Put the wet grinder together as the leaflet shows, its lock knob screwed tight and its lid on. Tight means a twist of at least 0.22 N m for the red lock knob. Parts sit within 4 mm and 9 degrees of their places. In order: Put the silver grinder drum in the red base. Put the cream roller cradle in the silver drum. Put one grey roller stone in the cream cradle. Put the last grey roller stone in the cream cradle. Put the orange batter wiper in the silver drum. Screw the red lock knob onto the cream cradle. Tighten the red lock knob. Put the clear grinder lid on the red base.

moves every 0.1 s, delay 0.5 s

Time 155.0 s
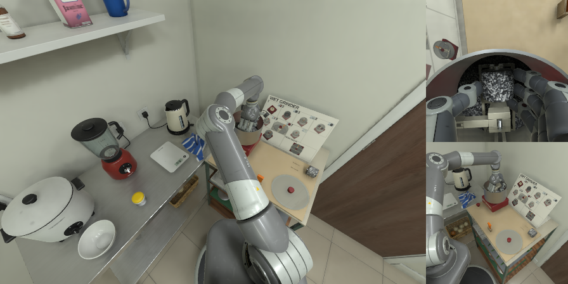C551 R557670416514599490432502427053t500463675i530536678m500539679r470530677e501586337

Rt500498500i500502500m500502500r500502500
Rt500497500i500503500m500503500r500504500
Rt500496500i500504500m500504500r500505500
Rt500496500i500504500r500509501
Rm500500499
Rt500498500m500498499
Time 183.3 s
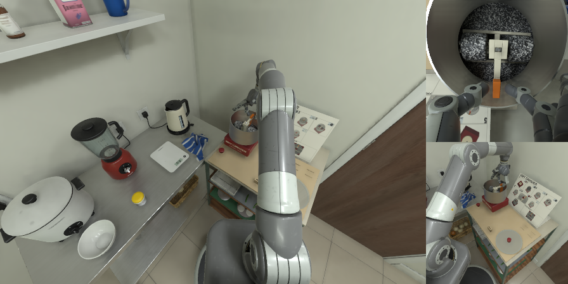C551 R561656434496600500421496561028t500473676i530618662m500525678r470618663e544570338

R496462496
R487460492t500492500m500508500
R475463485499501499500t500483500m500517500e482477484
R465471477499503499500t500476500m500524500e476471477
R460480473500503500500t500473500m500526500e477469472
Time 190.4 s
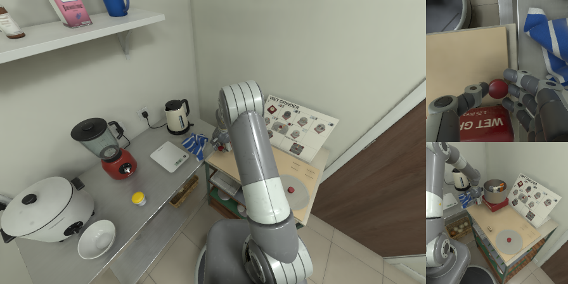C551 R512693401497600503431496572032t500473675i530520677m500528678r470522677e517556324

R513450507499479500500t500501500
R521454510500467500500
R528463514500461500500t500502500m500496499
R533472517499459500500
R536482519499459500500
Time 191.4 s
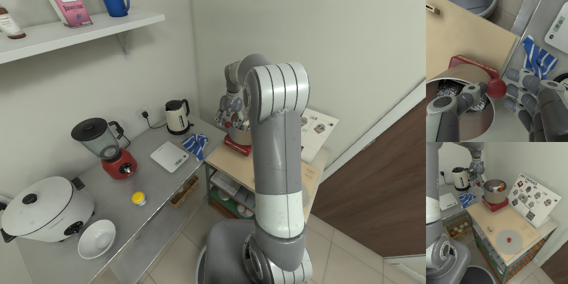C551 R524644407496600500401496512033t500470676i530524678m500527678r470525677e532544314

R526515514501481500500m500497499r500501500e514516515
R513517507501491500500t500502499
R503514501
R499507499
hold
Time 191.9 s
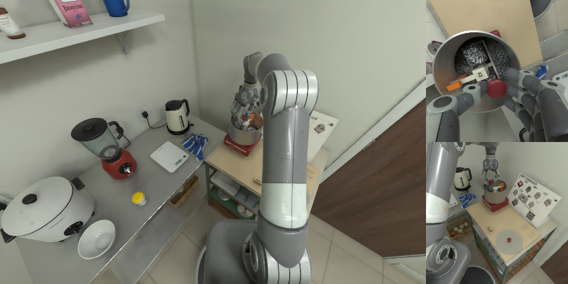C551 R545644418497600497418496443034t500470676i530524678m500527679r470525677e543553325

Rt500503499i500499500m500497499r500499500
Rt500504499m500496499
hold
hold
R500500499t500503500
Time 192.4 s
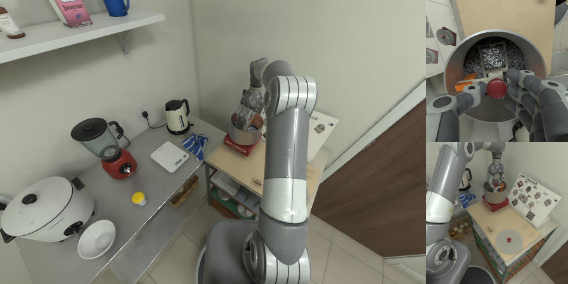C551 R551650421497600497425496433033t500470676i530524678m500527679r470526678e546556328

Rt500502500m500497499
hold
Ri500501500r500501500
Rt500501499
hold
R500502500499500502500
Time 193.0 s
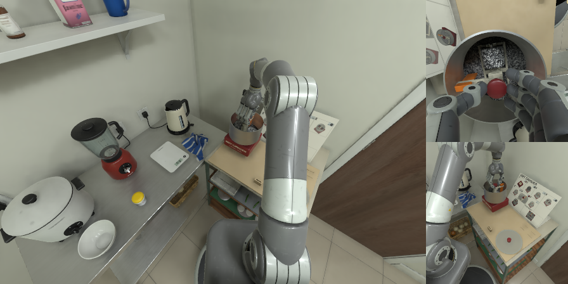C551 R550650421497600497425496434033t500471676i530524678m500527679r470525677e545556327

R501506500498500505500t500503499
R501508500498500504500t500505499i500498499m500496499r500498500
R501507500t500507499i500497499m500495499r500497500
R499504500
Rt500504499i500499500r500499500
Rt500503499i500501500m500495499r500501500
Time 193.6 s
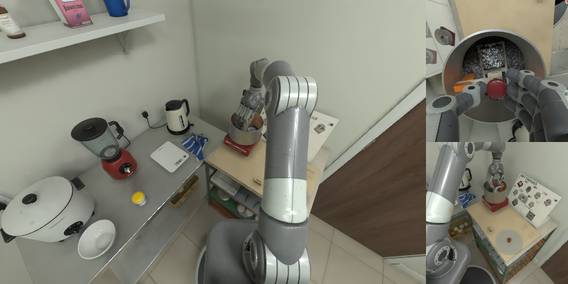C551 R550652421494600495426492434033t500470676i530525678m500527678r470526678e547557329

Rt500501499m500496498
R499500500500501500500t500501500m500496499
R499500500500511500500t500501500r500501500
R499500499500524499500t500502500m500496499
R499500498500536498500
R499499498500545498500
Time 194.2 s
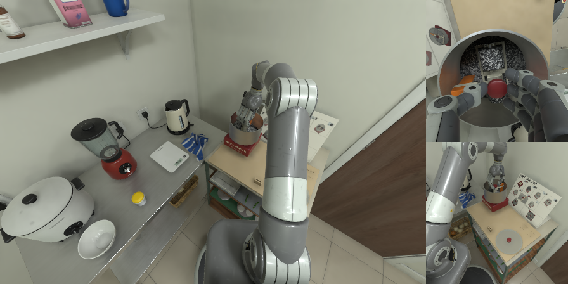C551 R551654421493600495426491434032t500472676i530523677m500527679r470524678e547558329

R499499499500549498500
R500499499499550499500e482496496
R500499499499551499500m500498499
R499499499499551498500
R499498499499551498500t500502499i500501500
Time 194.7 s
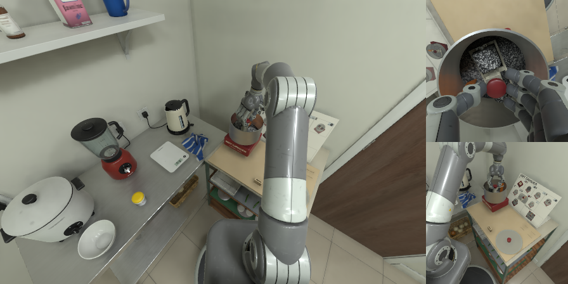C551 R550654420493600498405493470032t500470676i530523677m500526678r470525678e544555327

R499498499499552499500
R499499500500552500500
R500499500500552500500t500503499i500499500
R500499500500552500500t500505499m500495499r500499500e479506502
R500500500500553500500t500506499i500498500r500498500
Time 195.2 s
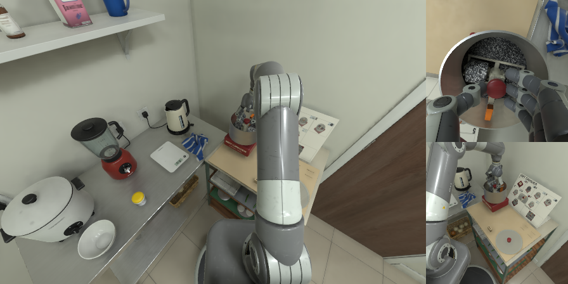C551 R550653420497600502428496569033t500470676i530523677m500526678r470525678e534554326

R500500499500554500500
R500500500500554500500t500503499m500495499r500499500
R500500500499554500500t500501499i500501500m500495499r500501500
R501500499499555499500m500496499r500502500e479516507
R501501499500556499500t500501500
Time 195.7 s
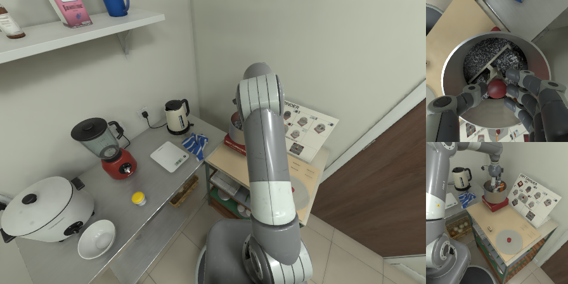C551 R550653420499600503509497600032t500471676i530523677m500527678r470525678e524556326

R500501499500557500500t500501500
R500500499500557500500m500495499
R500501499500557500500
R499501500500557500500e487521509
R499500500500558500500
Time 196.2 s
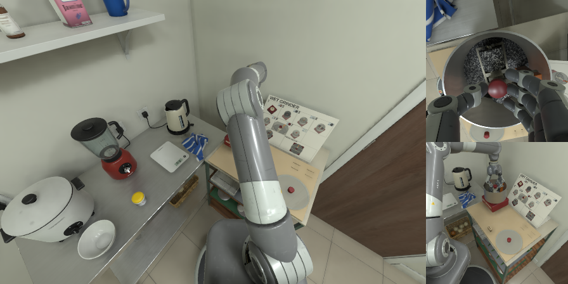C551 R550653420503600502591497542033t500472675i530523677m500528679r470525678e513563329

R500500500500557500500m500496499
R500500500500557500500
R500500500499557500500e492525509
R500500499500557500500
R500501499500557500500
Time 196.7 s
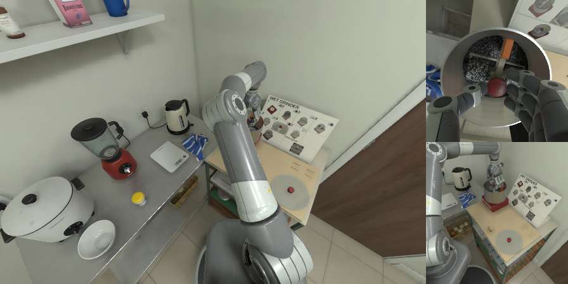C551 R550653420503600499578497438033t500471676i530523677m500527679r470526678e506574333

R500501499500553501500t500501499m500498499
R501501500500542500500t500501500m500501500
R501500499499528500500t500499500i500502500m500502500r500502500
R501500499499513500500t500498500i500503500m500503500r500503500
Rt500497500i500505500m500505500r500505500
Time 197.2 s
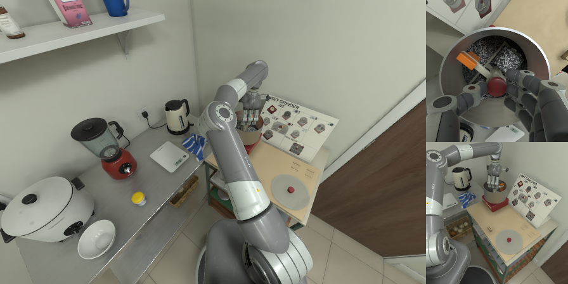C551 R550653420500600497481497402033t500470676i530523677m500527678r470526678e501586337

Rt500496500i500507500m500505500r500505500
hold
Rt500499500
hold
hold
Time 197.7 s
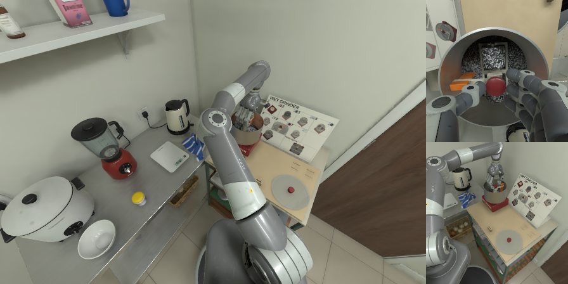C551 R550653420498600496431496428039t500467676i530526677m500529678r470528678e500591339

Ri500501501
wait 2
R501499500501486500500
R501498500501471500500
R500497500500458500500
R500497500500448500500e507481495
R500498500500444500500
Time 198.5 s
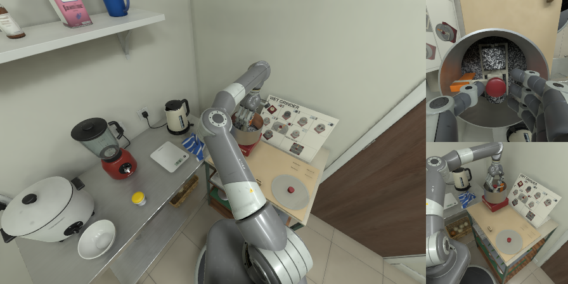C551 R550653420498600496431496427045t500465676i530533678m500533678r470532678e500591339

R500499500500443500500
R500499500500443500500
R500499500501443500500
R500499499501443500500e507480491
R499499499500443500500
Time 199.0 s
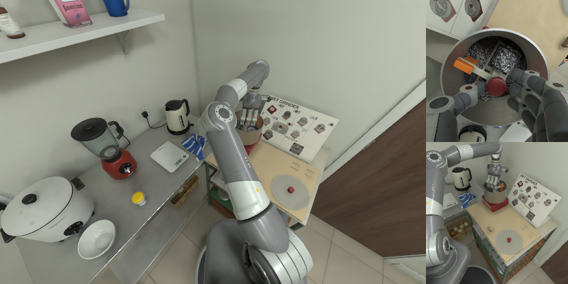C551 R550652420501600497507496400045t500465676i530533678m500533678r470532678e503581336

R500500499500443500500
R500500500500443500500
R500499499501443500500
R500499499501443500500e514483492
R500499499500444500500
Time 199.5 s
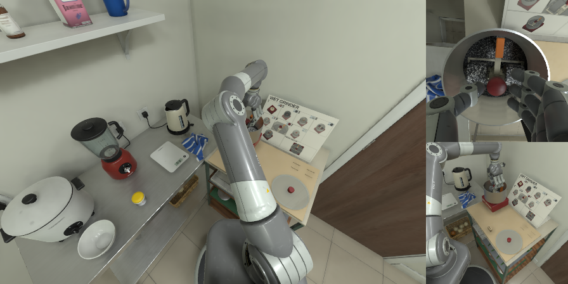C551 R550652420503600499592497461045t500465676i530533678m500533678r470532678e509570332

R500500500500446500500
R501500500500446500500
R501500500500446500500
R501499500500447500500
R500500500500448500500e516494498
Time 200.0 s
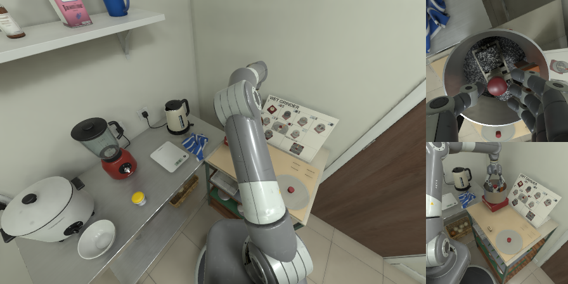C551 R550652420502600503577497564045t500465676i530533678m500533678r470532678e517560328

R500500500501448500500
R500500500500448500500
R501500500500448500500
R501500500500448500500
R501500500500448500500
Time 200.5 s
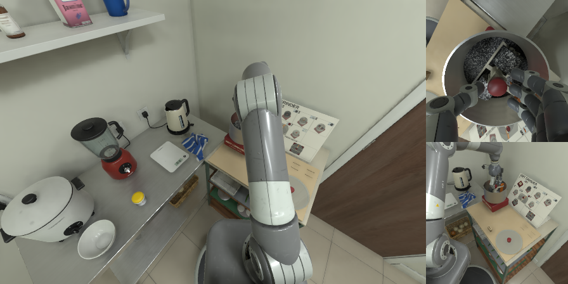C551 R550652420499600503485497599045t500465676i530533678m500533678r470532678e528555326

R500499500500449500500e513502503
R500500501500448500500
R500501501500448500500
R500503500500449500500t500504500i500497500m500497500r500498501
R500503500500455500500t500506500i500494500m500494500r500496501
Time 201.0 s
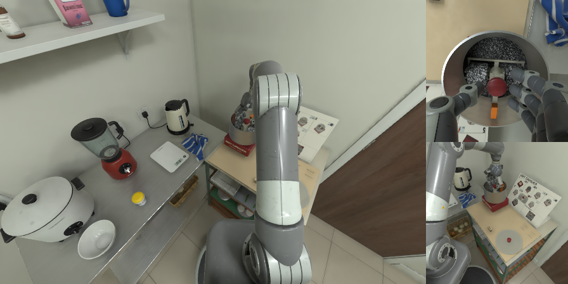C551 R550652420496600501409496540045t500465676i530533678m500533678r470532678e538554326

R499502500500464500500t500506500r500495500
R499501500500479500500t500505500i500495500m500495500r500494500
Rt500505498i500498499m500498499r500497499
Rt500512496i500495498m500495498r500495498
Rt500516494i500494497m500492497r500494497
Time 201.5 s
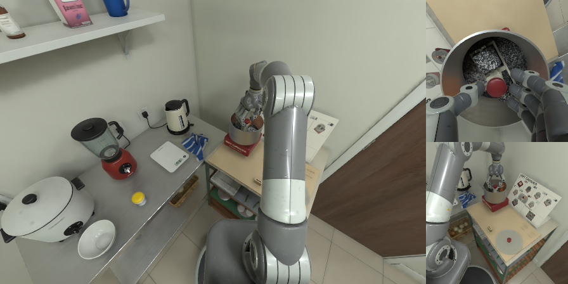C551 R550653420497600498414497449040t500467676i530530678m500530678r470531678e544555327

Rt500514495i500495498m500493498r500496498
R499500499500511501500t500514496i500496500m500491498r500496500
R498500498500524501500i500498500m500490498r500498500
R498500498500537500500e488497498
R498500499500548500500t500511497
